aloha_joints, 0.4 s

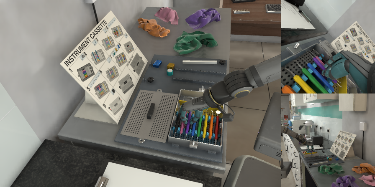R joints 56 -22 97 121 3 16 29, 388 303 41, 12 4 -99, 94 32 12, 5, tips 12 31 104, 17 48 105, 3 48 105. Torso joints 479. Base. Camera 189 779 642, 48 -57 -67, -82 -56 -11
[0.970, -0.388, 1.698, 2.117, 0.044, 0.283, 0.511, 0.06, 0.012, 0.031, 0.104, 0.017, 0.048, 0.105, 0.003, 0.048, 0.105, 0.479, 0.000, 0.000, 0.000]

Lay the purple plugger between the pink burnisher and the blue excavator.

[0.986, -0.393, 1.716, 2.124, 0.049, 0.270, 0.511, 0.00, 0.014, 0.041, 0.101, 0.017, 0.042, 0.103, 0.004, 0.045, 0.104, 0.479, 0.000, 0.000, 0.000]
